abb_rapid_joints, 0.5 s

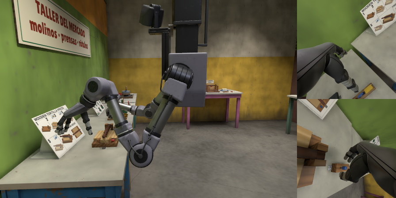R joints 30 16 74 -18 -78 10, 580 -502 138, -23 -37 -90, 91 -41 -7, 42, tips 15 18 124, 23 76 125, 5 75 125, -11 40 66, -27 38 59. L joints 21 16 135 17 -115 13, 464 308 302, 4 -1 -100, -100 0 -4, 96, tips 15 12 123, 26 -106 124, 5 -106 125, -16 -106 122, -40 -102 103. Torso joints 518. Base. Camera 57 1019 566, 14 -98 -17, -99 -14 -1
T_ROB_R: MoveAbsJ [29.9,15.6,73.9,-17.6,-78.1,9.5], vmax, fine, tool0;
T_ROB_R: g_MoveTo 42.2;
T_ROB_R: Set_thumb [15.1,18.0,123.7];
T_ROB_R: Set_index [23.1,75.5,125.1];
T_ROB_R: Set_middle [5.0,75.0,125.0];
T_ROB_R: Set_ring [-11.3,39.9,65.6];
T_ROB_R: Set_little [-27.1,37.9,59.2];
T_ROB_L: MoveAbsJ [20.8,16.1,135.2,17.4,-115.2,13.0], vmax, fine, tool0;
T_ROB_L: g_MoveTo 96.0;
T_ROB_L: Set_thumb [15.1,12.1,123.1];
T_ROB_L: Set_index [25.9,-105.6,124.4];
T_ROB_L: Set_middle [5.0,-106.4,125.3];
T_ROB_L: Set_ring [-16.1,-106.4,121.7];
T_ROB_L: Set_little [-39.7,-102.1,103.1];
Set_torso [517.7];
Set_base [0.0,0.0,0.0];

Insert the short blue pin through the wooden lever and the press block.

T_ROB_R: MoveAbsJ [40.0,16.5,46.0,-36.1,-70.0,25.1], vmax, fine, tool0;
T_ROB_R: g_MoveTo 42.3;
T_ROB_R: Set_thumb [15.1,17.9,123.7];
T_ROB_R: Set_index [23.2,75.5,124.9];
T_ROB_R: Set_middle [5.0,75.4,124.8];
T_ROB_R: Set_ring [-11.5,40.4,65.1];
T_ROB_R: Set_little [-27.4,37.8,59.3];
T_ROB_L: MoveAbsJ [20.8,16.2,135.3,17.5,-115.3,13.1], vmax, fine, tool0;
T_ROB_L: Set_thumb [15.0,11.9,123.1];
T_ROB_L: Set_index [25.9,-105.4,124.4];
T_ROB_L: Set_middle [5.0,-106.2,125.3];
T_ROB_L: Set_little [-39.7,-102.0,103.2];
Set_base [0.0,-0.2,0.0];
